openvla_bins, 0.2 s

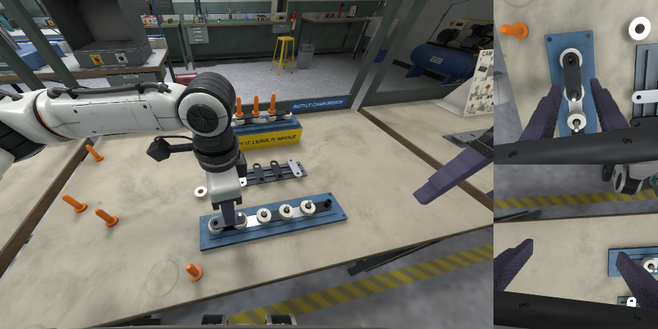R 390 56 297, 0 69 72, -100 0 0, 128. L -46 105 390, 0 69 72, -26 -70 67, 45. Base. Camera 452, 0 -69 -72

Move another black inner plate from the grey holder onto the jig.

128 128 128 128 128 128 255 134 118 134 128 112 112 90 128 128 128
